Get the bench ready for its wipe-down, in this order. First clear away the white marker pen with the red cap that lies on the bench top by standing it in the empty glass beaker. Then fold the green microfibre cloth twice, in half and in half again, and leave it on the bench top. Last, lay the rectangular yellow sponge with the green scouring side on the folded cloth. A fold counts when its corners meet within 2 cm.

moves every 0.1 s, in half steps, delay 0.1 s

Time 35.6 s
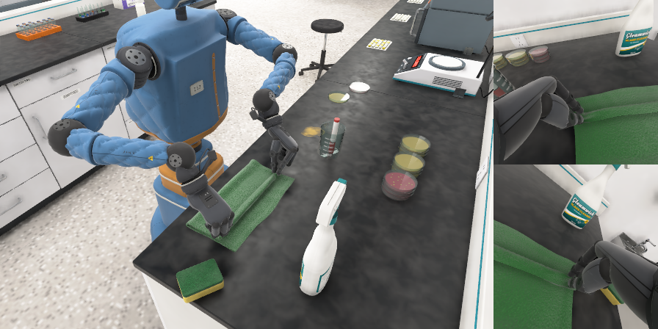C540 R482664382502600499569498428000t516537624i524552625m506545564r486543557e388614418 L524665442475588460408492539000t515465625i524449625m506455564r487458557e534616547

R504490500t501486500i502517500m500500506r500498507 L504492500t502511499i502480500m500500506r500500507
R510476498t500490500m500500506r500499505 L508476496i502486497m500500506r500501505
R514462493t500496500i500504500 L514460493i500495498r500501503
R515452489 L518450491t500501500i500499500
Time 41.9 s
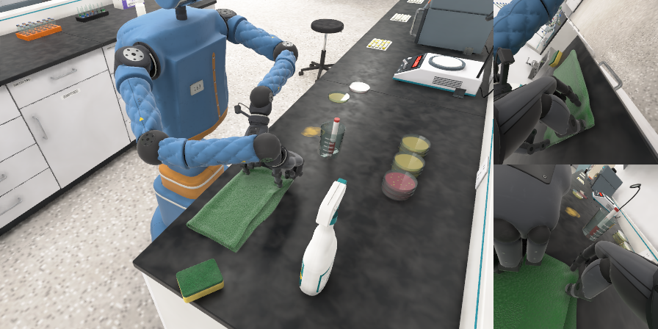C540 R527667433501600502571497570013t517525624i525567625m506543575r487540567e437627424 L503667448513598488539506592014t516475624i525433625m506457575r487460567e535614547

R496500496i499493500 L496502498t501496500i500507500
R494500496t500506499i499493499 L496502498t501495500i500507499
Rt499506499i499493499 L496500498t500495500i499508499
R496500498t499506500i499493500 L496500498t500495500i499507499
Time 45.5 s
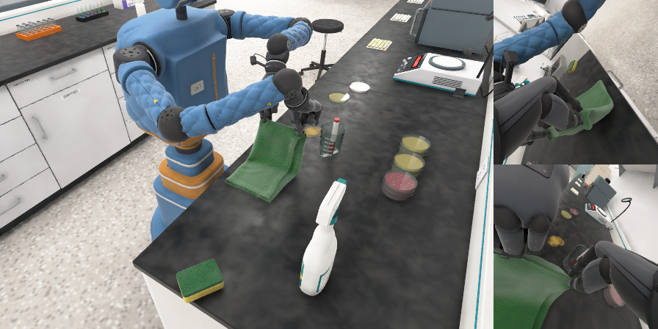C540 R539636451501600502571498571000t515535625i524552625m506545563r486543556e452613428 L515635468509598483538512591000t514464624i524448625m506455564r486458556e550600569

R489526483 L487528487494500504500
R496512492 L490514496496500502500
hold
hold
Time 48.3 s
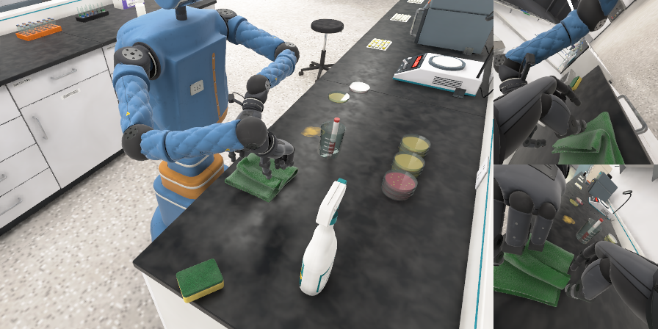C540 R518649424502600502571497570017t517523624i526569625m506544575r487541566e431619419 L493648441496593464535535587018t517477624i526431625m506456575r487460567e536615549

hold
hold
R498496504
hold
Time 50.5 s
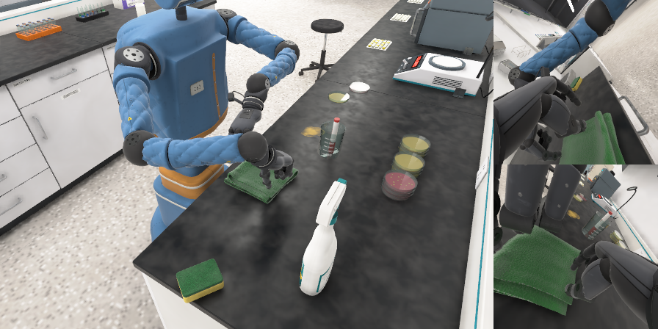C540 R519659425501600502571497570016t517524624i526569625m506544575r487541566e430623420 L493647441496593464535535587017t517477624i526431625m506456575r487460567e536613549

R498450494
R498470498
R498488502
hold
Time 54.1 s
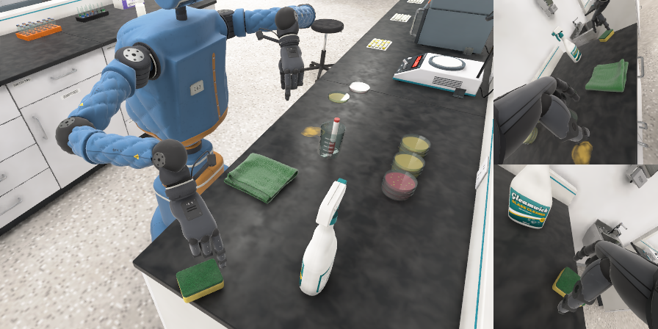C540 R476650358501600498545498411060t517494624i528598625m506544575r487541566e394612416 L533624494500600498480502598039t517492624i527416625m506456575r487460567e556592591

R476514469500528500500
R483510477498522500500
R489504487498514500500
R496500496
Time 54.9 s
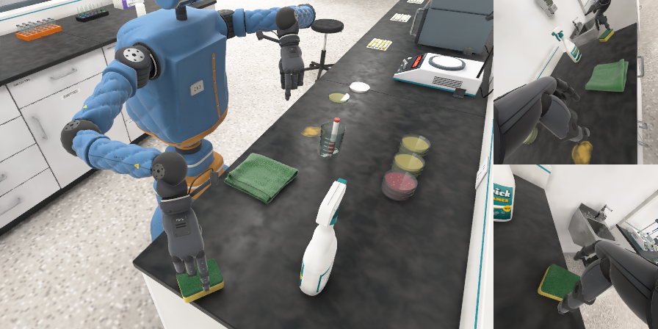C540 R471654351501600498525498403060t517494624i528598625m506544575r487541566e396613416 L533624494500600498481502598039t517492624i527416625m506456575r487460567e556592591

R498518506
R498528506
R498532506e504504500
R498536506
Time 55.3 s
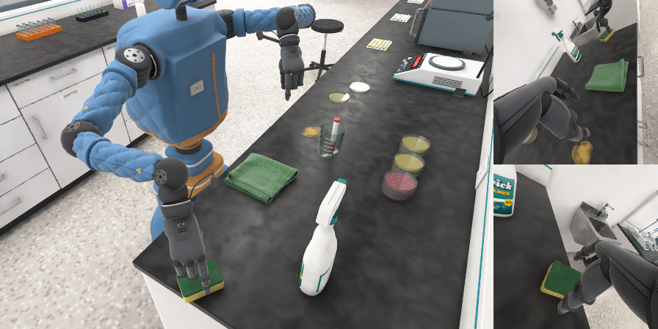C540 R471659351501600498525498403060t517494624i528598625m506544575r487541566e396614416 L533624494500600498480502598039t517492624i527416625m506456575r487460567e556592591

R498530502
R500524502
R500516504
R498508504
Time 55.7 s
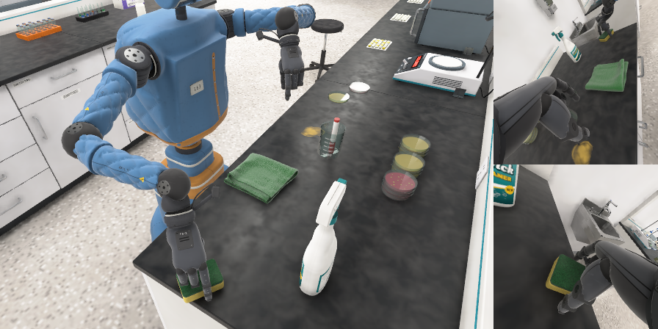C540 R471666351501600498525498403060t517494624i528598625m506544575r487541566e396615417 L533624494500600498481502598039t517492624i527416625m506456575r487460567e556592591

hold
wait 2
Rt500505500i500495500
Rt500511500i499489500
Rt500511500i499489500
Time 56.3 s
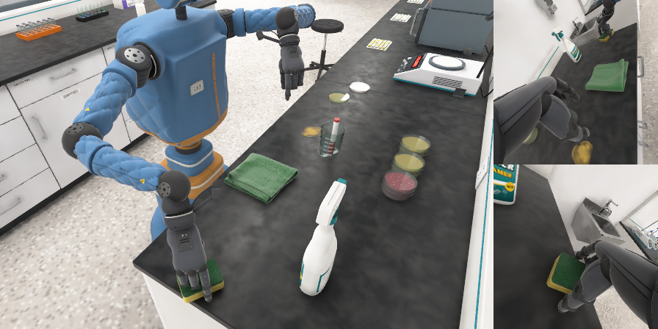C540 R471667351501600498525498403055t517497624i528595625m506544575r487541566e396616417 L533624494500600498481502598039t517492624i527416625m506456575r487460567e556592591

Rt500509500i499489500
Rt500510500i499489500
Rt500502500i500499500
Rt500503500i500497500m500500499
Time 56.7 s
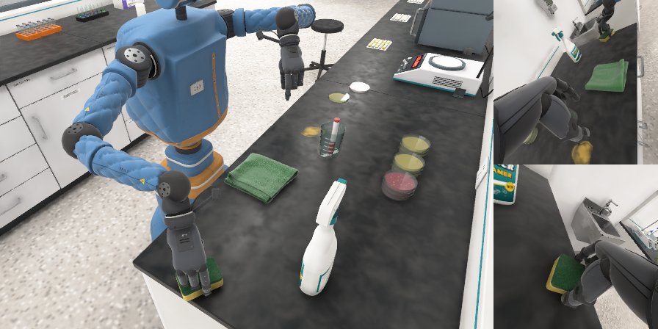C540 R471667351501600498525498403038t517508624i527582625m506544575r487541566e396616417 L533624494500600498480502598039t517492624i527416625m506456575r487460567e556592591

Rt500507499i499493499m500500497r500500497
Rt500510499i499489499
Rt500510499i499490499m500500497r500500497
R500488504t501510499i499490499m500500497r500500497
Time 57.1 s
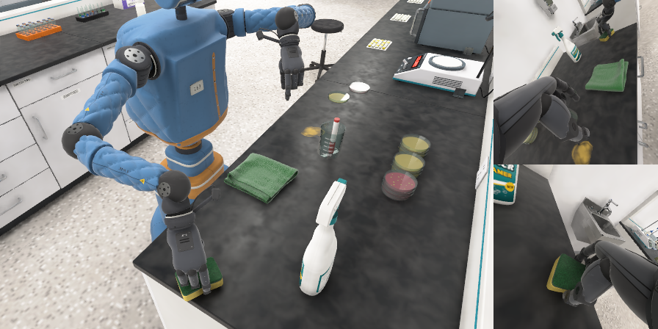C540 R471667351501600498525498403032t516512623i526579625m506544572r487541564e396616417 L533624494500600498481502598039t517492624i527416625m506456575r487460567e556592591

R502476506t501510499i499490499m500500497
R502460510t501510499i499490498m500500497r500500497
R503444514t501510499i499490498m500500497r500500497
R503442514t501508500i500493499m500500497
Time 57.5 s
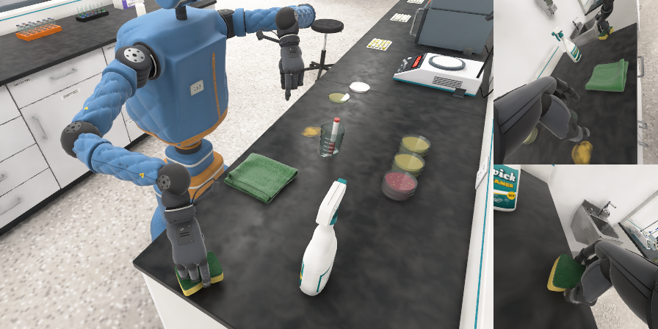C540 R472661353501600498525498403026t516516623i526574624m506544568r487541560e396615417 L533624494500600498481502598039t517492624i527416625m506456575r487460567e556592591

R503452512t501505500i500496500m500500497r500501498
R502470508t501504500i500497500
Rt501503500i500497500m500500501r500501501
Ri500497500m500500503r500500503
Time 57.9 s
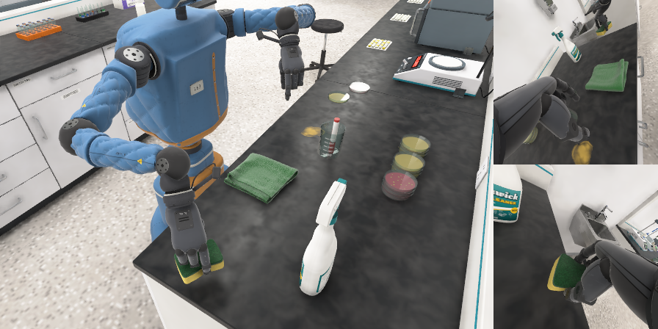C540 R472653354501600498525498403026t517516623i526575625m506544565r487542558e395613416 L533624494500600498480502598039t517492624i527416625m506456575r487460567e556592591

Rt500502500i500497500m500500504
Ri500497500m500500503r500499503
R502496510m500500503r500499503
R507496522500496500500m500500503
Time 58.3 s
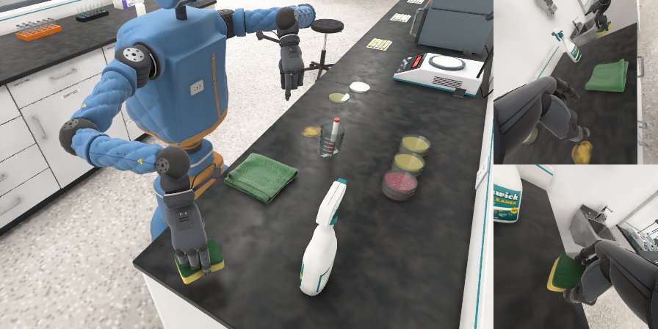C540 R472653354501600498525498403029t516514624i526577625m506544569r487541562e396613416 L533624494500600498481502598039t517492624i527416625m506456575r487460567e556592591

R516496541500492500500t501503500r500500502
R525496561500490500500i500497500
R532496579500488500500m500500501r500500501
R537496590500484500500r500500501
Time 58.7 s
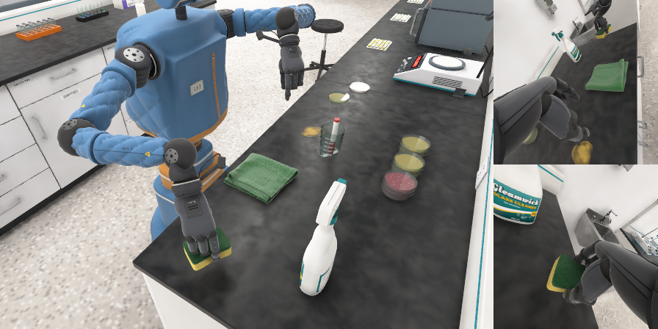C540 R477653364501600498531498405030t517513624i526577626m506544572r487541564e395613417 L533624494500600498481502598039t517492624i527416625m506456575r487460567e556592591

R541496594500482500500m500500501e510500498
R543496594500484500500
R543496594502484500500
R541496596502484500500
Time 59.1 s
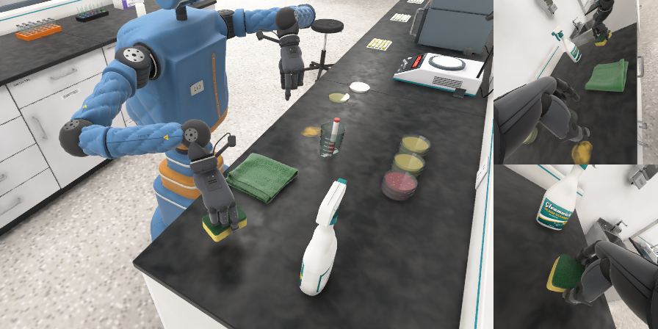C540 R486653384501600497543497410031t517513624i526578626m506544573r487541565e395613416 L533624494500600498481502598039t517492624i527416625m506456575r487460567e556593591

R539496596500482500500
R539496594500482500500
R541496594502484500500
R543496596500484500500e552512499
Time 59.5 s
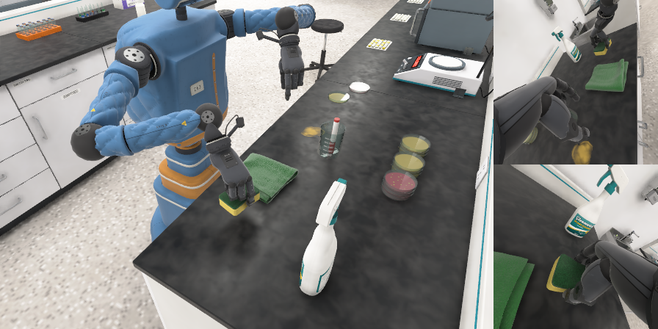C540 R495653405502600498554497416031t517513624i526578626m506544573r487541565e402616416 L533624494500600498481502598039t517492624i527416625m506456575r487460567e556592591

R543496596500482500500
R541496594500482500500
R536500588500484500500
R532504579500486500500
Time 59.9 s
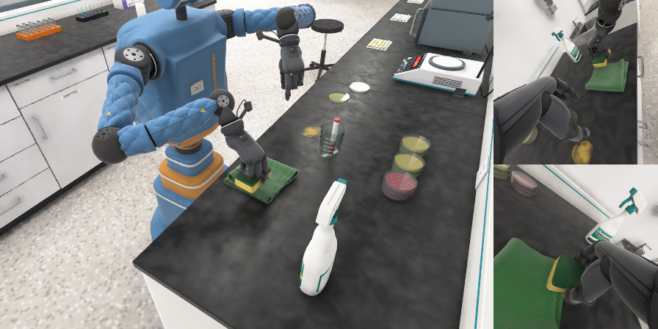C540 R504653425502600498565497424031t517513624i526578626m506544573r487541565e413619416 L533624494500600498481502598039t517492624i527416625m506456575r487460567e556592591

R525512561502490500500
R516520539502494500500
R507526520500496500500
R500526508
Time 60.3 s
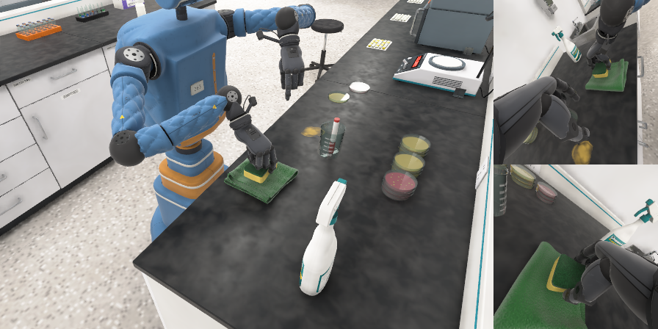C540 R509657437502600499570498428031t517513624i526578626m506544573r487541565e422623418 L533624494500600498481502598039t517492624i527416625m506456575r487460567e556592591

R500522502
R498516502
R498508502t500502500i500498500r500500501
Rt500497500i500504500m500500501
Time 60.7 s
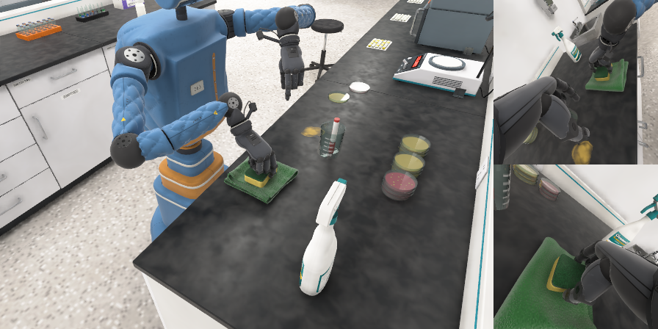C540 R510661437502600499570498429031t517513624i526578626m506544573r487541565e422626419 L533624494500600498481502598039t517492624i527416625m506456575r487460567e556592591

Rt500491500i501511500m500500502r500500502
Rt500490499i501511499
Rt500491499i501509499
Rt500496499i500504499
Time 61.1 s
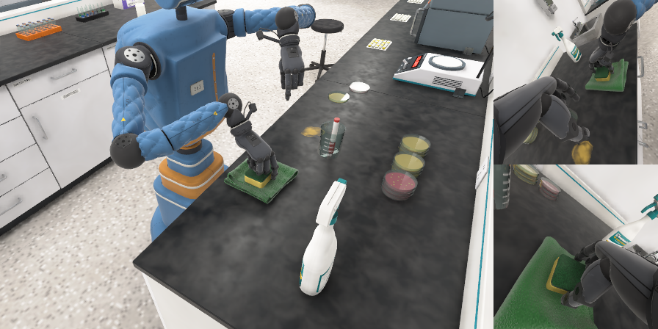C540 R510662437502600499570498429046t517504624i527589625m506544575r487541567e422626419 L533624494500600498480502598039t517492624i527416625m506456575r487460567e556592591

Rt500499500i500501500
hold
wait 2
R500486502t500497500i500502500
R498474502t500492500i501508500e508484498
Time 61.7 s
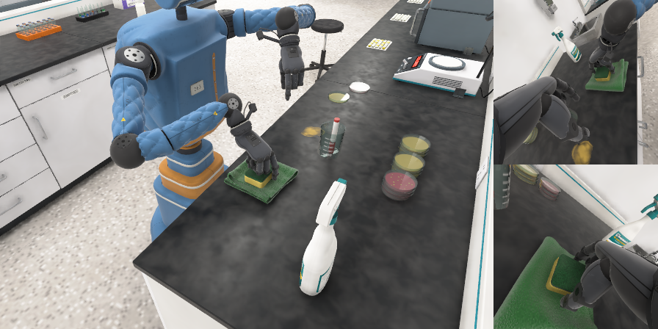C540 R509661437502600499570498429049t517502623i528591625m506544575r487541567e422626419 L533624494500600498480502598039t517492624i527416625m506456575r487460567e556592591

R496456500t500488499i501511499
R492440496i501509499
R481432489
R471430479
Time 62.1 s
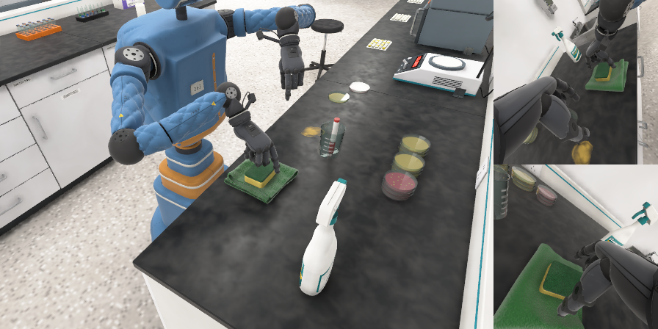C540 R509651436502600499570497429067t516490622i529603624m506544575r487541567e422622418 L533624494500600498481502598039t517492624i527416625m506456575r487460567e556592591

R462430470
R456430466
R456434468
R458440470
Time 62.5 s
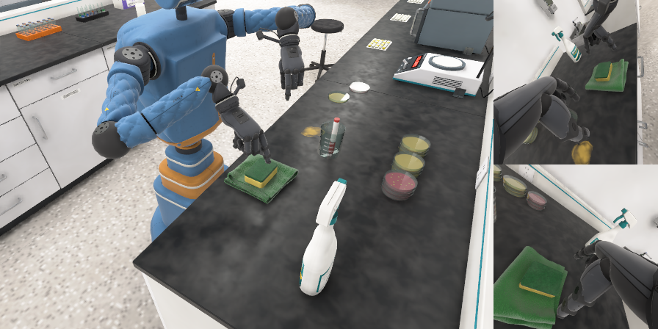C540 R500636429502600499570497429068t516489622i529603624m506544575r487541567e415615416 L533624494500600498481502598039t517492624i527416625m506456575r487460567e556592591

R469454478
R479468487
R490484495
hold
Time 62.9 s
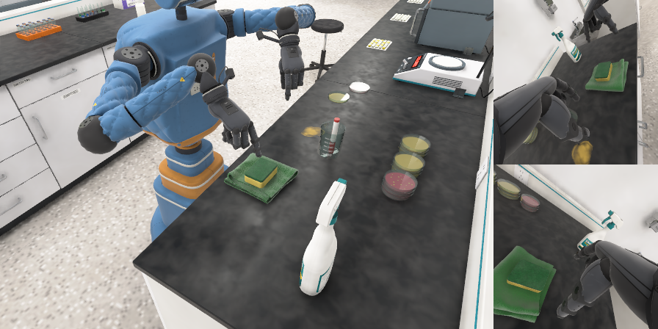C540 R494628425502600499570497429068t516489622i529603624m506544575r487541567e408610415 L533624494500600498480502598039t517492624i527416625m506456575r487460567e556592591

hold
hold
hold
hold
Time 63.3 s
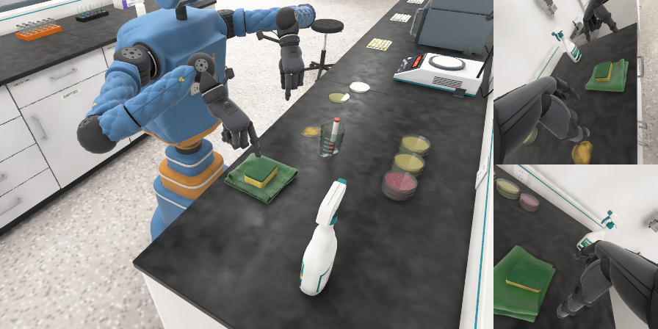C540 R494628424502600499570498429068t516489622i529603624m506544575r487541567e408610415 L533624494500600498481502598039t517492624i527416625m506456575r487460567e556592591

hold
hold
hold
hold
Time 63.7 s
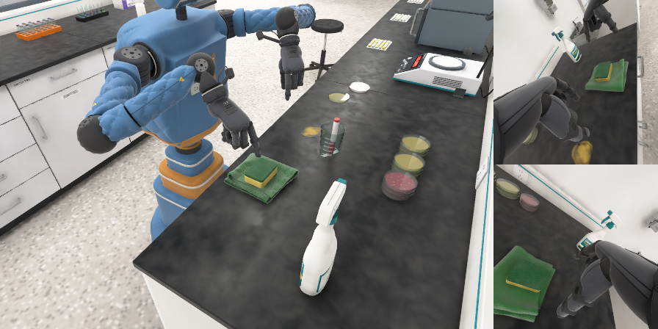C540 R494628424502600499570498429068t516489622i529603624m506544575r487541567e408610415 L533624494500600498481502598039t517492624i527416625m506456575r487460567e556592591

done
